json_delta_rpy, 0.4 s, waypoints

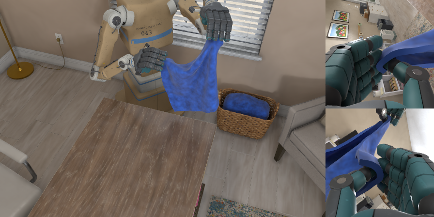R 611 -186 1144, 80 44 41, -6 -62 78, 0, tips 0 -17 180, 43 5 184, 14 5 184, -14 5 184, -43 5 184. L 796 -4 1350, 88 -37 -30, -35 -7 -94, 0, tips 0 16 180, 43 -5 183, 14 -5 183, -14 -5 183, -43 -5 183. Camera 1728 -751 2145, -61 31 -73, 45 89 0

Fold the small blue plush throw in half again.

{"right": {"position": {"x": -15.9, "y": -16.3, "z": 19.0}, "rotation": {"roll": -3.1, "pitch": -0.3, "yaw": -2.6}, "thumb": {"thumb_x": 0.0, "thumb_y": 25.7, "thumb_z": -12.4}, "index": {"index_x": 0.0, "index_y": -11.0, "index_z": -5.2}, "middle": {"middle_x": 0.0, "middle_y": -11.0, "middle_z": -5.2}, "ring": {"ring_x": 0.0, "ring_y": -11.0, "ring_z": -5.2}, "little": {"little_x": 0.0, "little_y": -11.0, "little_z": -5.2}}, "left": {"position": {"x": 2.2, "y": 7.1, "z": -19.7}, "rotation": {"roll": 1.0, "pitch": -0.7, "yaw": -6.9}, "thumb": {"thumb_x": 0.0, "thumb_y": -26.1, "thumb_z": -12.9}, "index": {"index_x": 0.0, "index_y": 10.2, "index_z": -4.6}, "middle": {"middle_x": 0.0, "middle_y": 10.2, "middle_z": -4.6}, "ring": {"ring_x": 0.0, "ring_y": 10.2, "ring_z": -4.6}, "little": {"little_x": 0.0, "little_y": 10.1, "little_z": -4.6}}}
